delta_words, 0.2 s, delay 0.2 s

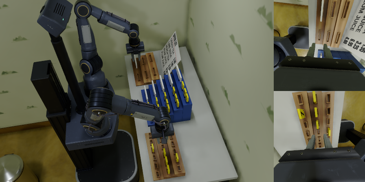R 32 1235 719, 0 100 1, -99 0 -14, 28. L -100 1186 1305, 0 100 0, 99 0 13, 28. Base. Camera 1370, -6 75 65, 100 8 0

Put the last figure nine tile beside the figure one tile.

R right 15 down 19 near 72 tipaway 0 L right 0 B500500500
